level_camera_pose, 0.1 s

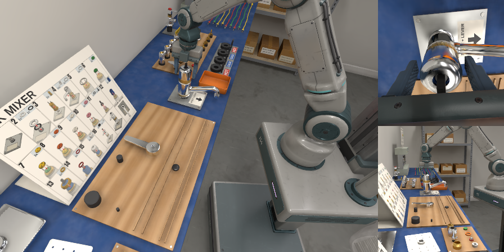R 29 519 753, 0 100 0, 95 0 -31, 67. Camera 641, 6 75 66, 100 -9 0
R507630438500600500595500469067

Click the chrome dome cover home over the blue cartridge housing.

R507630438500600500595500469063
